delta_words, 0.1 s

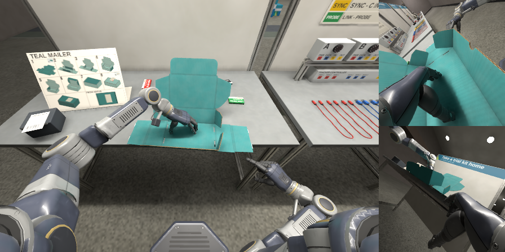R 285 599 263, -52 64 56, -44 -77 47, 72, tips 15 -12 123, 15 105 123, 6 43 74, -10 40 66, -22 39 60. L -31 525 422, 2 100 1, -100 2 -3, 96, tips 15 9 123, 21 -104 125, 4 -106 125, -12 -107 121, -28 -104 102. Base. Head 0 49. Camera 1400, 0 75 66, 100 0 0

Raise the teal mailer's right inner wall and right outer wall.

R left 2 away 6 tipaway 0 open 1t500500500i500500500m500501501r500500500l500500500 L left 1 down 9 near 2 tipnear 1 tipleft 1 close 1t501499500i500499500m501502501r500500500l500500500 E500500
